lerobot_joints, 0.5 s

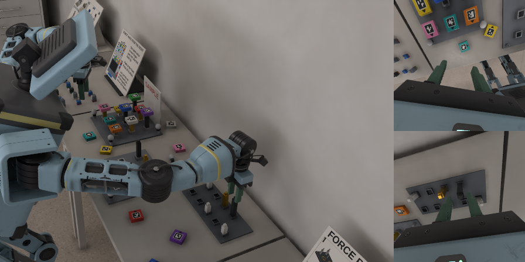R joints 111 35 -74 47 78 -96 11, 658 -393 107, -1 1 -100, -1 -100 -1, 34. L joints 144 71 -99 132 -73 96 31, 361 304 208, 0 0 -100, -50 -86 0, 58. Torso joints 403. Base. Camera -59 -1319 1114, 43 72 -55, 88 -48 6
{"right_j1.pos": 110.8, "right_j2.pos": 35.1, "right_j3.pos": -74.2, "right_j4.pos": 46.6, "right_j5.pos": 78.3, "right_j6.pos": -95.7, "right_j7.pos": 10.8, "right_grip.pos": 31, "left_j1.pos": 144.2, "left_j2.pos": 71.0, "left_j3.pos": -99.5, "left_j4.pos": 131.6, "left_j5.pos": -72.5, "left_j6.pos": 96.2, "left_j7.pos": 30.7, "left_grip.pos": 53, "t1.pos": 403.3, "forward.pos": 0.0, "left.pos": 0.0, "turn_left.pos": 0.0}

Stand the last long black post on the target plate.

{"right_j1.pos": 108.3, "right_j2.pos": 34.2, "right_j3.pos": -74.1, "right_j4.pos": 44.7, "right_j5.pos": 77.1, "right_j6.pos": -92.6, "right_j7.pos": 9.7, "right_grip.pos": 31, "left_j1.pos": 144.2, "left_j2.pos": 71.0, "left_j3.pos": -99.5, "left_j4.pos": 131.6, "left_j5.pos": -72.5, "left_j6.pos": 96.1, "left_j7.pos": 30.7, "left_grip.pos": 53, "t1.pos": 403.3, "forward.pos": -0.1, "left.pos": -0.1, "turn_left.pos": 0.0}
